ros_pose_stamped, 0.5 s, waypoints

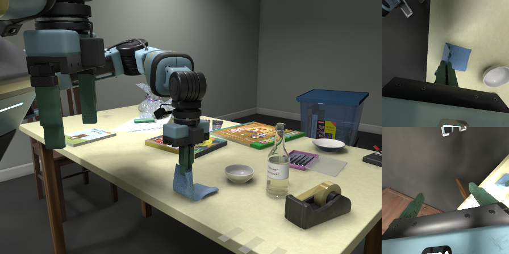R 411 -200 272, 0 0 -100, 0 100 0, 110. L 545 129 72, -3 -3 -100, 74 67 -4, 3. Camera 579 -611 376, -3 97 -25, 100 2 -2
right_pose: {position: {x: 0.4114, y: -0.2005, z: 0.2725}, orientation: {x: 0.001, y: 1.000, z: 0.001, w: 0.000}}
right_gripper: {position: 0.1100}
left_pose: {position: {x: 0.5447, y: 0.1293, z: 0.0723}, orientation: {x: -0.404, y: -0.915, z: 0.020, w: 0.008}}
left_gripper: {position: 0.0026}

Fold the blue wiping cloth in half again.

right_pose: {position: {x: 0.4115, y: -0.2006, z: 0.2725}, orientation: {x: 0.001, y: 1.000, z: 0.000, w: 0.000}}
left_pose: {position: {x: 0.5802, y: 0.1613, z: 0.0447}, orientation: {x: -0.401, y: -0.900, z: 0.156, w: 0.069}}
left_gripper: {position: 0.0000}
